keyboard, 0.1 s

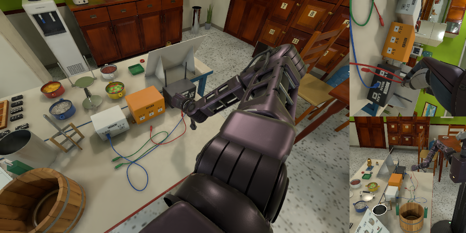R 32 514 513, 25 54 80, -95 1 30, 0, tips 13 33 106, 14 45 106, 6 38 53, -9 35 47, -19 35 43. Base. Head -52 51. Camera 687, 0 78 63, 100 0 0

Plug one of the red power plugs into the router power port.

-
